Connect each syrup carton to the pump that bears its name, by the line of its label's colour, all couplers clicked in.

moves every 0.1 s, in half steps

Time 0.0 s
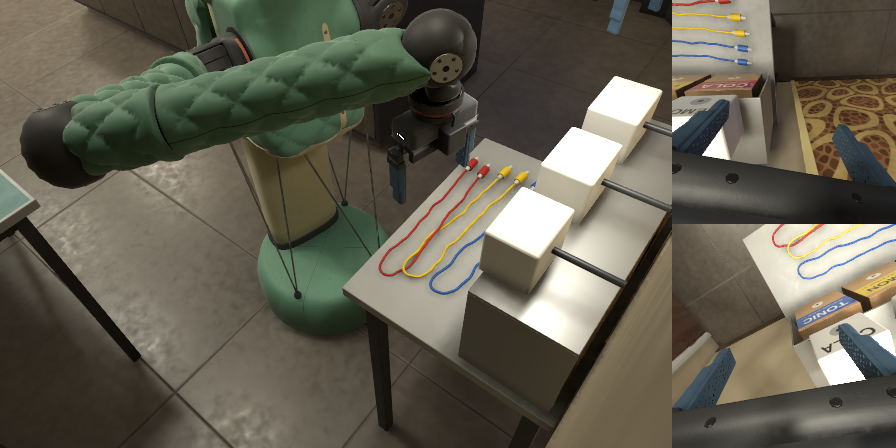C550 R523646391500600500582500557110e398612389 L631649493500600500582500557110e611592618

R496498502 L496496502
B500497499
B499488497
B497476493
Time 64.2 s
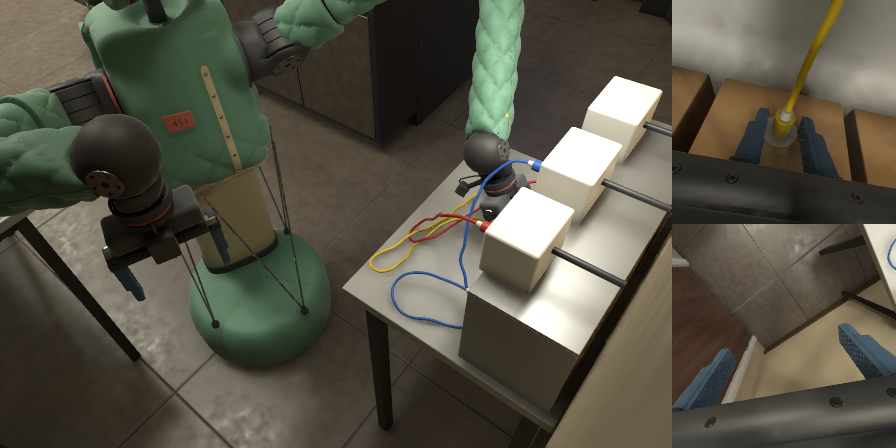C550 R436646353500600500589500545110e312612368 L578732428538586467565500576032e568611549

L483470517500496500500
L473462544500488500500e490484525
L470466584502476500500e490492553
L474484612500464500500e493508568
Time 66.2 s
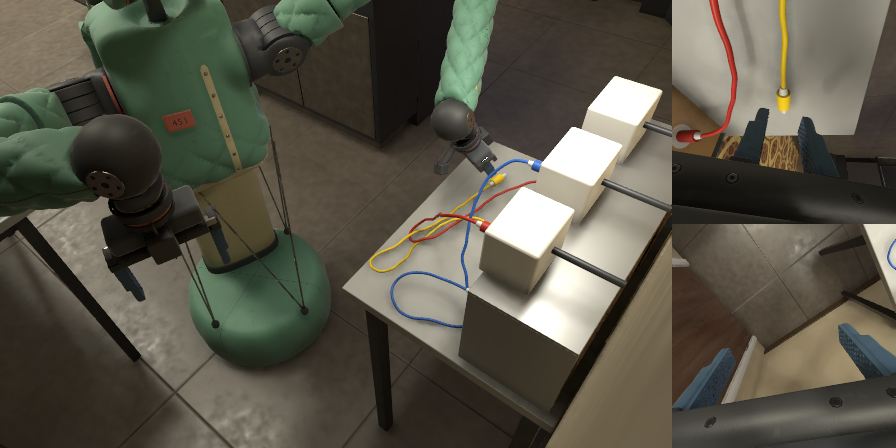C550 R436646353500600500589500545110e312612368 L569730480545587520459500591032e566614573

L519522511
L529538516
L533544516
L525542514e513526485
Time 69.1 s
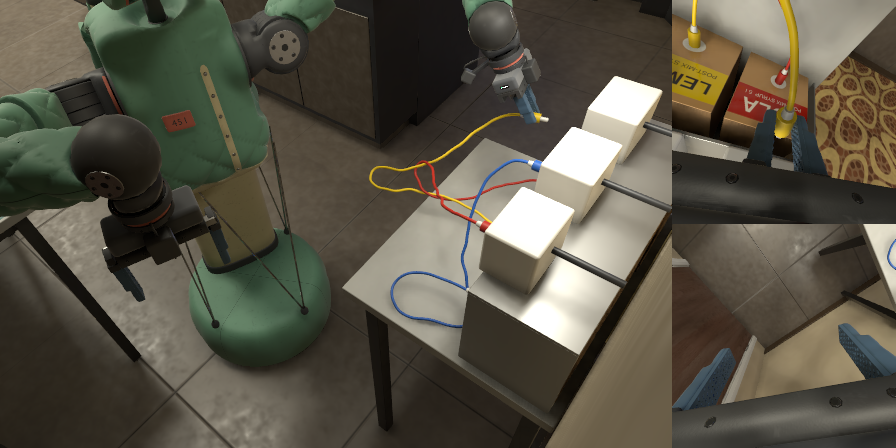C550 R436646353500600500589500545110e312613368 L589687472543587476549500587018e541594602

L557450464500536498500
L548470473500528498500
L537478481500520498500
L521486489498510500500
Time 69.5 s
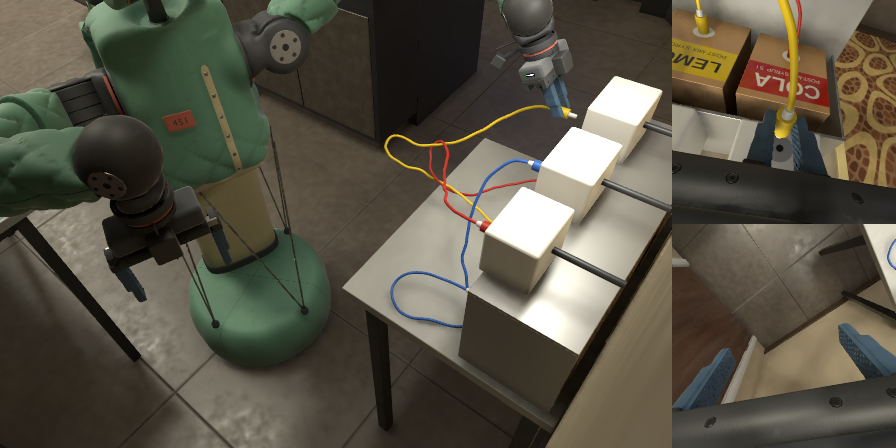C550 R436646353500600500589500545110e312613368 L599682467539587468564500577018e545601603

L504492496498504500500
hold
L498496502
Le509498483
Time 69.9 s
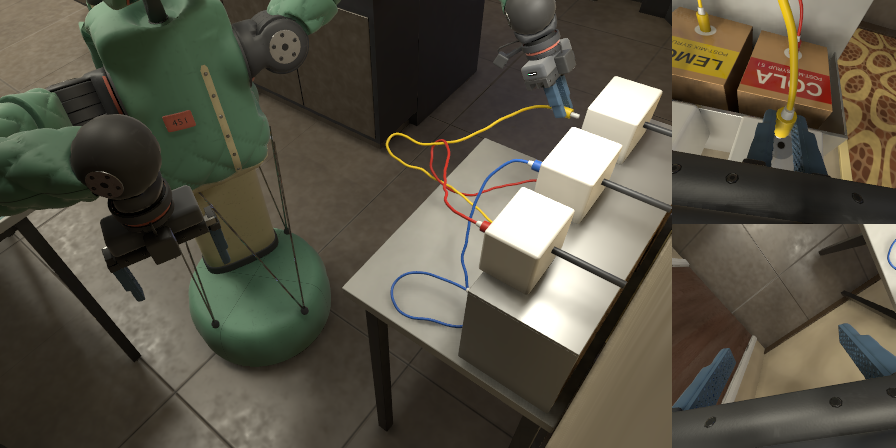C550 R436646353500600500589500545110e312613368 L599681466538586467564500576018e546602604

hold
hold
hold
L498496502
L502494500
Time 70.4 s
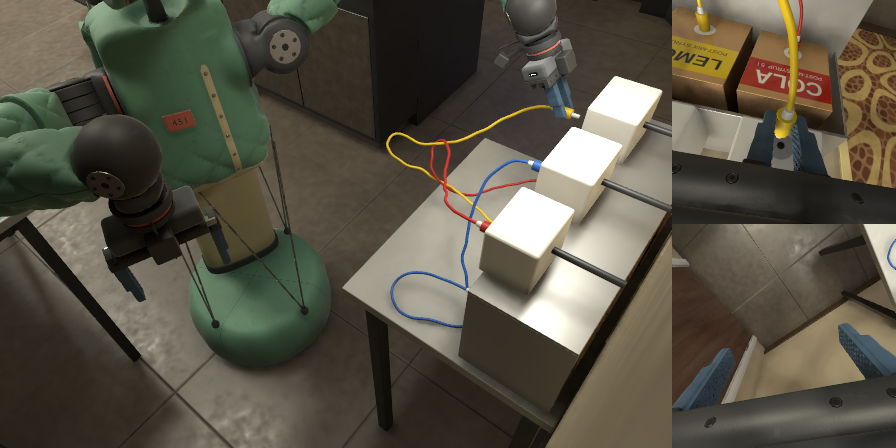C550 R436646353500600500589500545110e312613368 L600681466538586467564500577018e546601603

L506494500
L508494501502500500500
L508494499
L506494498
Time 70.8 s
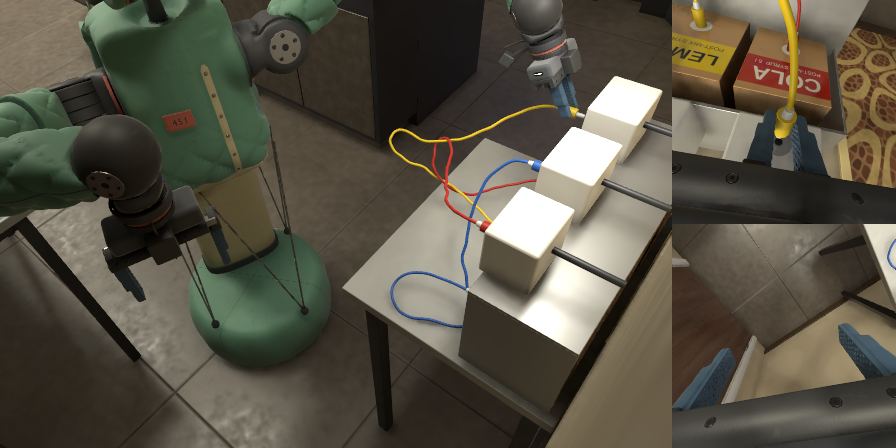C550 R436646353500600500589500545110e312613368 L602681466538587468564500577018e547602602

L506494498
L506494496
L506494496
L506494494
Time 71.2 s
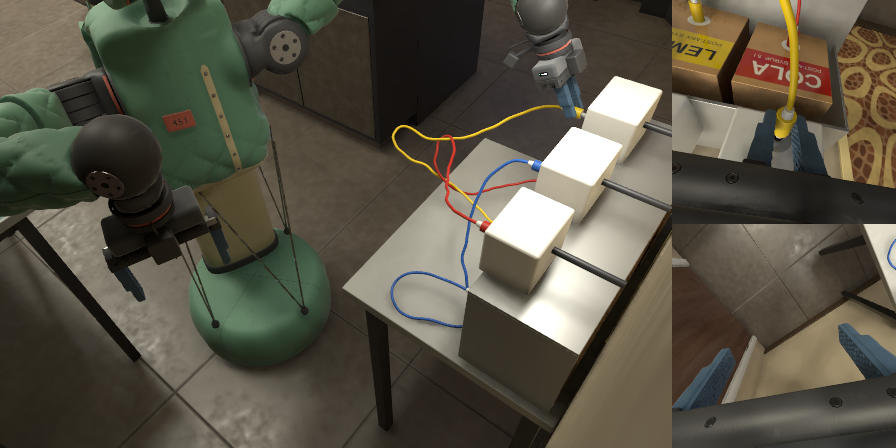C550 R436646353500600500589500545110e312613368 L604681465538587468564500577018e548602601

L506496494
L506496494
L504496494
L504496494
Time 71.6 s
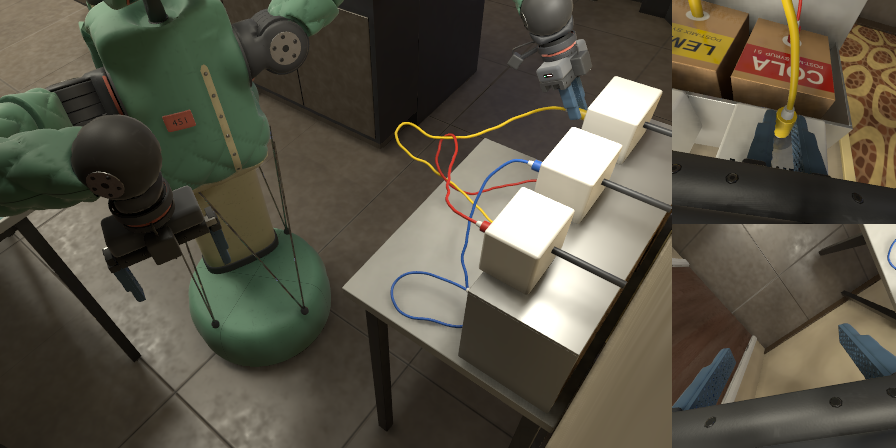C550 R436646353500600500589500545110e312613368 L605681464538587468564500577018e549603600

L506496494
L507496492
L509496493
L509496493
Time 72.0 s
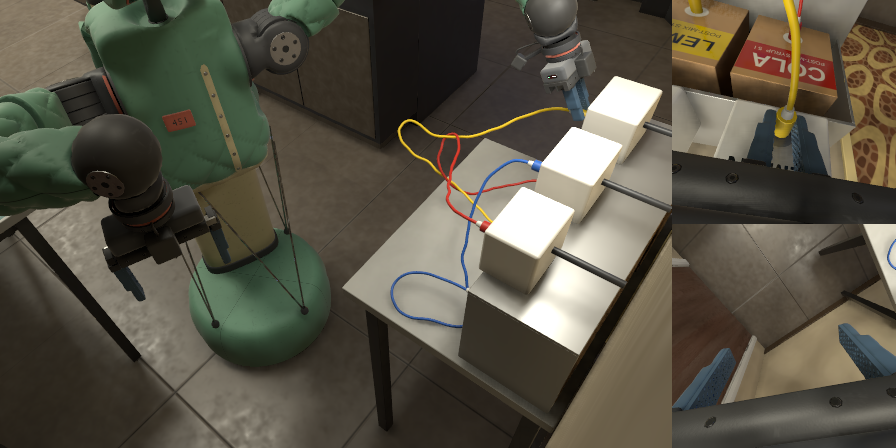C550 R436646353500600500589500545110e312613368 L607681462537587469564500577018e550604598

L511496493
L513496491
L513496491
hold
